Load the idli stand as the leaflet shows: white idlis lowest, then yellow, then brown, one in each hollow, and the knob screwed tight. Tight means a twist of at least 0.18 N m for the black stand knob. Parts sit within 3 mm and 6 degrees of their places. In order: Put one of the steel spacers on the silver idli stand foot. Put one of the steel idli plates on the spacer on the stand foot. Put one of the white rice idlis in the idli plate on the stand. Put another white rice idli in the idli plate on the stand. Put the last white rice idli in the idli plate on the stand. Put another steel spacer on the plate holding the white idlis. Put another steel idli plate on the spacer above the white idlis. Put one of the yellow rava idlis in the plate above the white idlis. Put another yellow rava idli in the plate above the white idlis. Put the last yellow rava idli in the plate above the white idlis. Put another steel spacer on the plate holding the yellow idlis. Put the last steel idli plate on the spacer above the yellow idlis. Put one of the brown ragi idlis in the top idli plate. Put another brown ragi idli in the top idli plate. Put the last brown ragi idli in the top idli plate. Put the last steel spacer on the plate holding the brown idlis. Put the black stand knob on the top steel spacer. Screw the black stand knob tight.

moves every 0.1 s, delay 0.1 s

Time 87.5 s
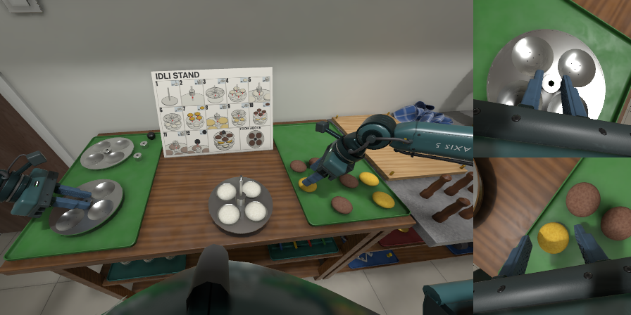C543 R557603339467592522556501583064e627532276 L398605319556578527545498411027e368538231

L501477500
hold
L500500500
hold
R500501500 L500498500
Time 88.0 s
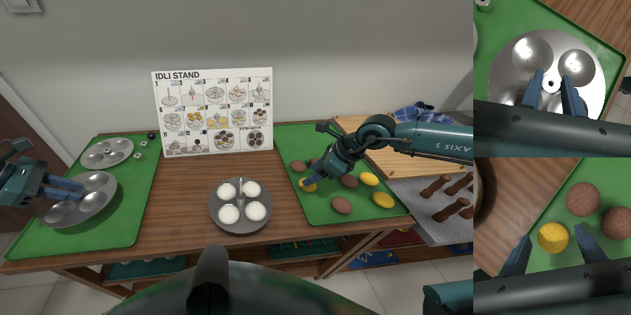C543 R557603339467592522556501583064e627532276 L399598319556578527545498411027e368537230

R499508499 L505489500
R499516498 L513479501500499500500
R500518498 L528475501500496500500
R500516499 L541477501500495500500
R500512499 L548481500500494500500
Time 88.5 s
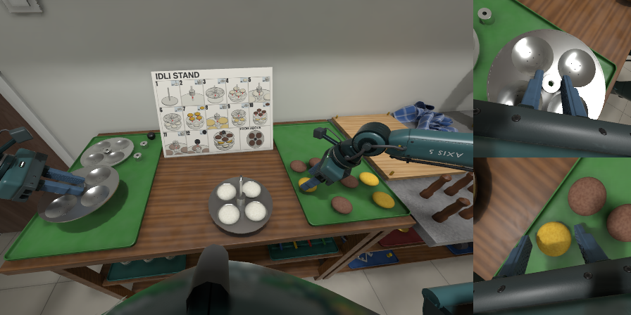C543 R557610339467592521556501583064e626534278 L408589320555579529548499412027e368536229

R500506500500500500489 L551485499500494499500
R500502500 L553486499500493499500
L552487500500493500500
L550487500500494500500e502496524
L549487499500493499500e503495527
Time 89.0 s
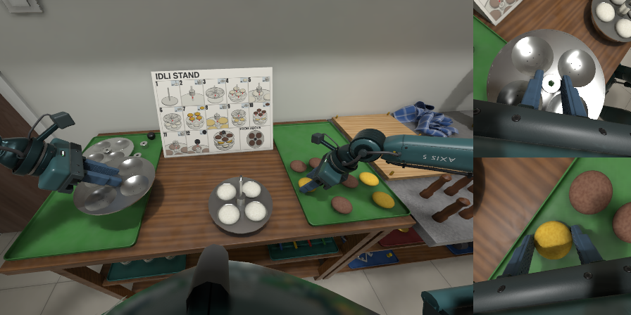C543 R557612339467592521556501583055e626534278 L436581320550579536559499419027e368535237

L549488498500493499500e508494531
L550489498500493499500
R500500500 L551489500499493500500
L552489502499493500500
L551488502500493499500
